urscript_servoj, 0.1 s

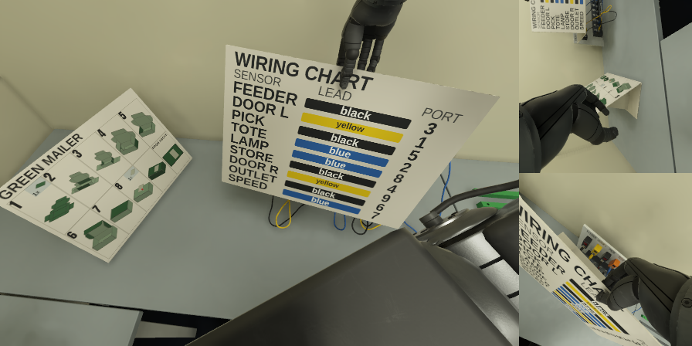R joints 6 138 7 122 127 -71 65, 364 -297 1316, -34 26 -90, 73 -54 -43, 0, tips 13 33 104, 18 43 105, 3 43 104, -11 42 102, -23 42 91. L joints 10 125 -65 127 62 27 -36, 345 434 1092, 62 24 -74, -36 93 -1, 14, tips 13 -21 104, 13 -58 105, 6 -37 62, -9 -33 56, -18 -33 50. Torso joints 872. Base. Head -26 54. Camera 119 -26 1532, 52 -26 -81, -43 -90 0
servoj([0.1031, 2.4066, 0.1143, 2.1212, 2.2214, -1.2397, 1.1406]) # right
rq_move(255) # right
set_thumb([0.013, 0.033, 0.104]) # right
set_index([0.018, 0.043, 0.105]) # right
set_middle([0.003, 0.043, 0.104]) # right
set_ring([-0.011, 0.042, 0.102]) # right
set_little([-0.023, 0.042, 0.091]) # right
servoj([0.1703, 2.1753, -1.1375, 2.2140, 1.0816, 0.4646, -0.6316]) # left
rq_move(211) # left
set_thumb([0.013, -0.021, 0.104]) # left
set_index([0.013, -0.058, 0.105]) # left
set_middle([0.006, -0.037, 0.062]) # left
set_ring([-0.009, -0.033, 0.056]) # left
set_little([-0.018, -0.033, 0.050]) # left
set_torso([0.872])
set_base([0.000, 0.000, 0.0000])
set_head([-0.4490, 0.9508])

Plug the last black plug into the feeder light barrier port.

servoj([0.1089, 2.4028, 0.1101, 2.1204, 2.2216, -1.2434, 1.1370]) # right
set_thumb([0.015, 0.063, 0.087]) # right
set_index([0.015, 0.021, 0.092]) # right
set_middle([0.004, 0.038, 0.101]) # right
set_ring([-0.010, 0.038, 0.100]) # right
servoj([0.1751, 2.1774, -1.1406, 2.2195, 1.0856, 0.4614, -0.6375]) # left
set_thumb([0.012, -0.021, 0.104]) # left
set_little([-0.018, -0.032, 0.049]) # left
set_base([0.001, 0.002, 0.0057])
